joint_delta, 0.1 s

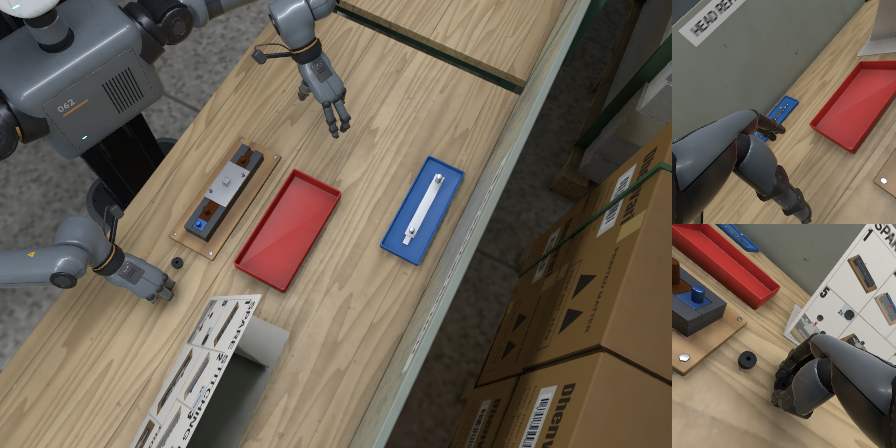R joints 43 87 -40 126 -110 59 -141, 474 -167 17, 0 0 -100, 95 31 0, 15, tips 17 29 123, 25 61 125, 6 61 124, -14 43 56. L joints 4 79 27 117 -102 89 -157, 459 329 160, 0 0 -100, -100 0 0, 96, tips 17 13 122, 29 -106 123, 6 -107 125, -13 -40 67. Torso joints 478. Base. Camera 932 -127 1140, -25 28 -93, 69 72 3

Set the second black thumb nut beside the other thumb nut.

R500500500501499501502485t502515495i500492497m500493497r500500500 Lt500500500r500500500 B500500500
